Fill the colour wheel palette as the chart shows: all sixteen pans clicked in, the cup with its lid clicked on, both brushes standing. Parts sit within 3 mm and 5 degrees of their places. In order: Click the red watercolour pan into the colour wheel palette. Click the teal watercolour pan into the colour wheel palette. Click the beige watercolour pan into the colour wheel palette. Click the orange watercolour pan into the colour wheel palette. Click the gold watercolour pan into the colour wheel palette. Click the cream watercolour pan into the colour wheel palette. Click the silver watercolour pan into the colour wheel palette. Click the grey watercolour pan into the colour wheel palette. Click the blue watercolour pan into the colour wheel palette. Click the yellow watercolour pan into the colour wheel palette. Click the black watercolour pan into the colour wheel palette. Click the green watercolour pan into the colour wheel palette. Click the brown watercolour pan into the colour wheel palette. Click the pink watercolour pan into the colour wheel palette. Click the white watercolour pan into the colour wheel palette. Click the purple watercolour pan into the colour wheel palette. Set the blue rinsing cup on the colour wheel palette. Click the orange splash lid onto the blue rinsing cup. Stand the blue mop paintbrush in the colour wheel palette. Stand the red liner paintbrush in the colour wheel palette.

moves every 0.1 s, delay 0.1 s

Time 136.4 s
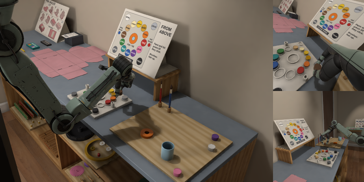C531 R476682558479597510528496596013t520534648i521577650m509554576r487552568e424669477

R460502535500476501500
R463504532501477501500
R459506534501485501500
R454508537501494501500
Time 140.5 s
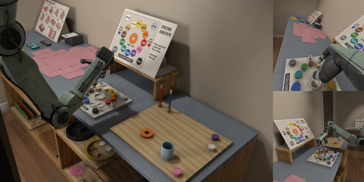C531 R445681574477597504495495600021t520528648i520584649m508553583r487549575e418669485

R526495459499518497500m500500503
R525496460498522497500m500500502
R527498457498523497500
R531499453498522497500m500500502
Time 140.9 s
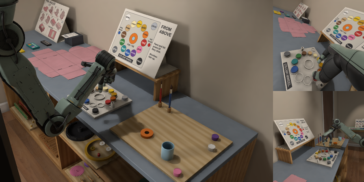C531 R458678557482598509522495597021t520528648i520585649m508553587r487549579e415672474

R535500448498521498500
R537502445498519498500
R537503443497518498500
R536502443497517498500t500499500
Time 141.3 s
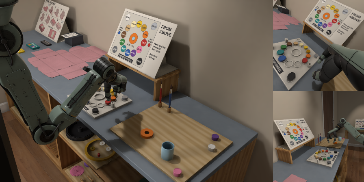C531 R473678535489599513551495586021t520528648i520585649m508552589r487549579e410674465

R535502446497516498500
R535502448497517498500
R537502448497517498500
R539502448497517498500
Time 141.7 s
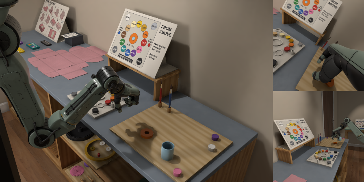C531 R490678511494599512571495570022t520527648i520585649m508552589r487549579e410674461

R539503448496517498500
R538504447496518498500
R536504447496520498500
R535502448496522498500
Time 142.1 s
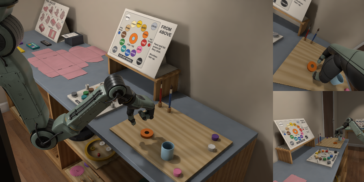C531 R507679489499600510587496549022t520527648i520585649m508552589r487549579e415674458

R532501453496523499500
R529501458496523499500
R527501462496522499500
R526502464496520499500
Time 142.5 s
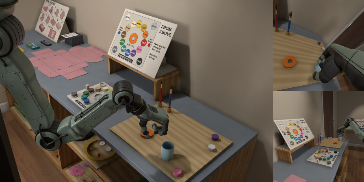C531 R522680468503600505598497518022t520527648i520585649m508552589r487549579e422672456

R528504458497514499500
R532507452498508499500
R529511455498505499500
R522515463498504499500
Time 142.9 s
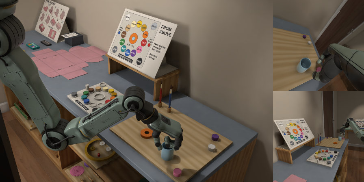C531 R535682450504600501600496496022t520527648i520585649m508552589r487549579e430669452

R514516478498503499500
R507515491499503499500
R503509498
R501504500499501500500
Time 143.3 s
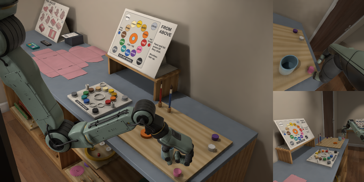C531 R542688439504600500600496491022t520527648i520585649m508553589r487549579e433668450

hold
hold
hold
R500511501
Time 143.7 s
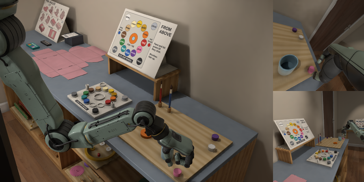C531 R543689439504600499599496490022t520527648i520585649m508553589r487549579e433668450

R501522502
R501525503
R500521503t500501500i500501500
R500513501t500504500i500497500
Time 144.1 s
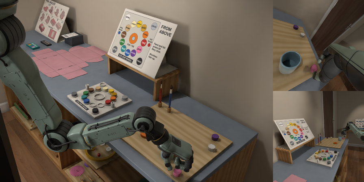C531 R543696440504600499599496490022t520527648i520585649m508553589r487549579e431669451

R500505500i500494501
R500502500t500504501i501491501
Rt500503500i500497500
Rt499504500i500496500
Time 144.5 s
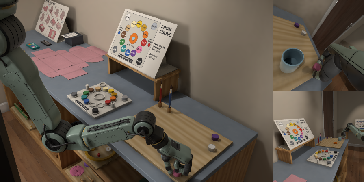C531 R543700440504600499599496490016t520531649i520580650m508553589r487549579e430669451

R499498500t500506498i501492498m500500499
R500487500t501513497i502484496m500500496r500500497
R500475500t502519494i503480493
R500469501t502518495i503482494m500500496r500500496
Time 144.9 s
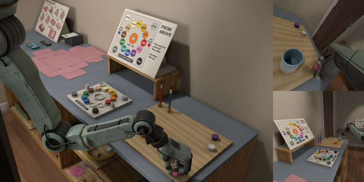C531 R543698440504600499599496490014t519532649i521577650m508553588r487549579e430669451

R500470501t502519495i503482495m500500496r500500497
R500482501t502520495i503481495m500500496r500500497
Ri503481494m500500496r500500497
Rt502519495i503482494m500500496r500501497
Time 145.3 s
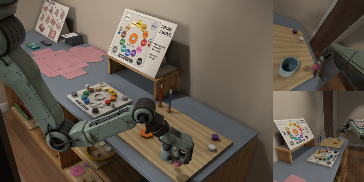C531 R543686440504600499599495490013t519533648i521576650m508553582r487549574e434668450

Rt502516496i502484495r500501497
R499498501t502514497i502487496m500500497r500501497
R493491505500497500500t502513497m500501497r500501497
R485484512500494500500i502488497
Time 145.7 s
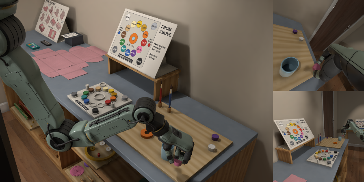C531 R543686440504600499599496490013t519532649i521576650m508553578r487550570e434668450

R471485521500489500500t502513497r500501498
R458490530500483500500r500501499
R452496537501482500500t502512497
R451500541501483501500
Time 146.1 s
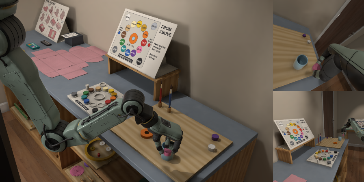C531 R530680449505600499600495507014t520532649i521577650m508554576r487551567e427670452

R453502545500483501500i501489497
R456503548500483501500
R456502551501482502500
R455500554501481502500
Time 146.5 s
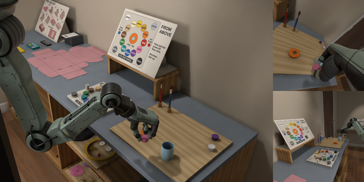C531 R509680468506600500595495532014t520532649i521577650m508554576r487551567e410674456

R458502555501481501500
R461505556501481501500
R463504558501481501500
R465501559501482501500
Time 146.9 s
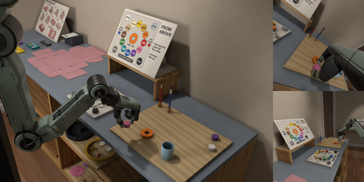C531 R490681492505600501582496557014t520532649i521577650m508554576r487551567e398676457

R465501558502482501500
R465501556502481501500
R466500555501483501500
R468499555501486501500
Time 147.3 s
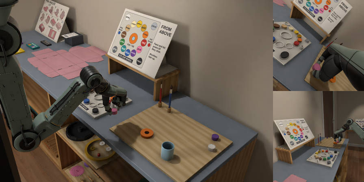C531 R474682516504600502563496578014t520532649i521577650m508554576r487551567e396676457

R471500556502485501500
R472501557502481501500
R476506551501482501500
R482512541501486501500
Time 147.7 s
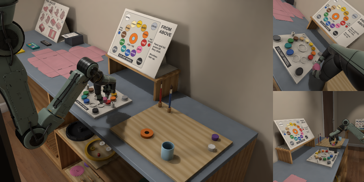C531 R460682541503600503542496591014t520532649i521577650m508554576r487551567e401675462

R488516526502491501500
R494518512502494500500
R498513504
R499505501
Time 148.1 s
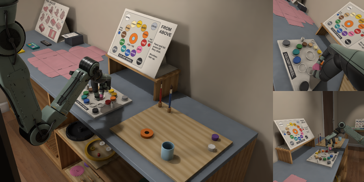C531 R454688553502600503527496596014t520532649i521577650m508554576r487551567e402675464

hold
R500501500
hold
hold
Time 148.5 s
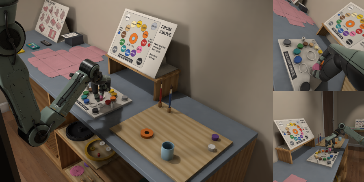C531 R454690553502600504527495596014t520532649i521577650m508554576r487551567e401675464

R501508500
R501515500
R501516499
R501514499
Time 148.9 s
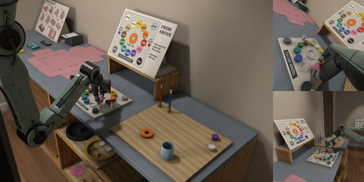C531 R454693553502600504527495596014t520532649i521577650m508554576r487551567e400675462

R500511500
R500508499
R500506499
R500506499t500512497i502487496
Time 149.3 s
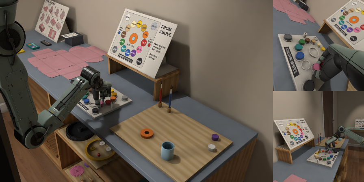C531 R454698553502600504527495596014t521533648i521577650m508554576r487551567e399675461

R500507500t499513497i502485496
R500506500i502484496
R500506499t500516496i503483495
hold
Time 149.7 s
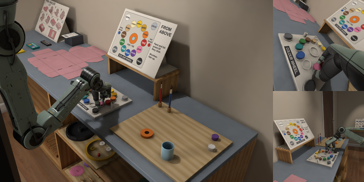C531 R454699553502600505527495596013t521533648i520577650m508554576r487551567e398675460

Rt500515496
Ri502483495
Rt500511497i501487496
R500505500t500504499i501496499
